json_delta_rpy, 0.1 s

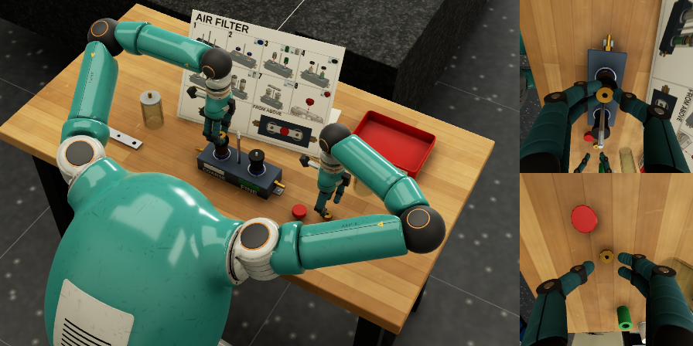R 385 -252 896, 0 0 -100, 100 0 0, 33, tips 0 -26 146, 12 24 147, -12 25 147. L 397 60 965, 0 -1 -100, 100 4 0, 13, tips 0 16 143, 12 -14 145, -12 -15 145. Base. Camera -653 -660 2337, 55 32 -77, 50 -86 0

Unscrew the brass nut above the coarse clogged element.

{"left": {"position": {"x": -0.1, "y": 0.4, "z": 0.2}, "rotation": {"roll": 0.0, "pitch": 0.0, "yaw": 12.7}, "grip": 0.00, "thumb": {"thumb_x": 0.0, "thumb_y": 6.6, "thumb_z": 6.0}, "index": {"index_x": 0.0, "index_y": -5.3, "index_z": 3.9}, "middle": {"middle_x": 0.0, "middle_y": -5.9, "middle_z": 3.5}}}
